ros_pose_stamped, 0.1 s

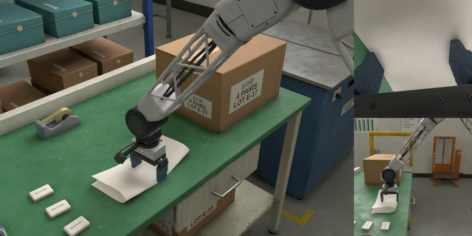R 840 87 14, 1 0 -100, 100 10 1, 93. Camera 138 693 786, 58 -61 -54, -72 -69 0
pose: {position: {x: 0.8402, y: 0.0865, z: 0.0137}, orientation: {x: 0.672, y: 0.741, z: 0.005, w: 0.006}}
gripper: {position: 0.0933}

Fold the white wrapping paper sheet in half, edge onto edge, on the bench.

pose: {position: {x: 0.8389, y: 0.0858, z: 0.0197}, orientation: {x: 0.672, y: 0.741, z: 0.002, w: 0.004}}
gripper: {position: 0.0940}
